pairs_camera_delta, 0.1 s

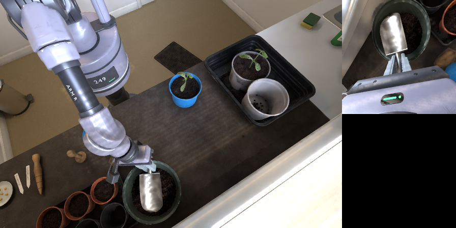R -76 190 639, 32 53 79, -95 12 30, 17. Camera 1712, -4 -40 -92

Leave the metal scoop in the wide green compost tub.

position x=+0 y=+19 z=+22 rotation rx=+0.8 ry=-0.7 rz=+0.3 grip=-17
